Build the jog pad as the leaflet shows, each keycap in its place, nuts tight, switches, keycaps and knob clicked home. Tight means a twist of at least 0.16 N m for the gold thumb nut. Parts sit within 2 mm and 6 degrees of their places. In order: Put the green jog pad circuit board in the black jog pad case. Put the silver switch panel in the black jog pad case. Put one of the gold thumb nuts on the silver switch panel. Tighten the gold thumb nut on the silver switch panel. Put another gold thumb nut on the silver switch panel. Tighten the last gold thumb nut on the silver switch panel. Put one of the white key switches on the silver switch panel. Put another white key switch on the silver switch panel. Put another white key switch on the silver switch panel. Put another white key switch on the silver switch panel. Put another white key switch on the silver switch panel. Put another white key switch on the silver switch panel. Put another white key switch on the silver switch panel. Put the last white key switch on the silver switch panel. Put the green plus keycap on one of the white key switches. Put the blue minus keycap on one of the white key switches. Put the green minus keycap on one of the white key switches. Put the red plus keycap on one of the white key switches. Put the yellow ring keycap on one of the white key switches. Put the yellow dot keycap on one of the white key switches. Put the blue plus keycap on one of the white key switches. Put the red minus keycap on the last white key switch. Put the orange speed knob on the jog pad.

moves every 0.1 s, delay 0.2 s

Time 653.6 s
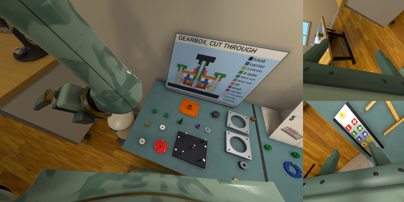C556 R672597205501600500578499563070e618498188 L440567285415553507553583518110e448477282

hold
hold
hold
hold
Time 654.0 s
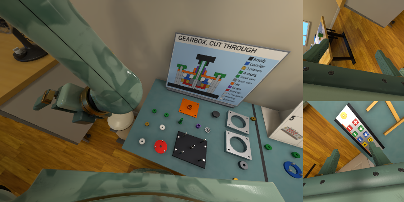C556 R672597205500600500578500563070e617497187 L440567285415553507553583518110e448477282

hold
hold
hold
hold
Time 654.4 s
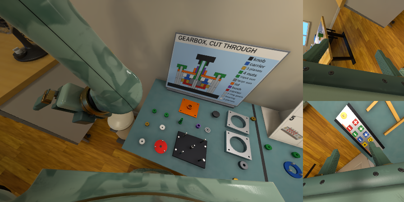C556 R672597205500600500578500563070e617497187 L440567285415553507553583518110e448477282

done
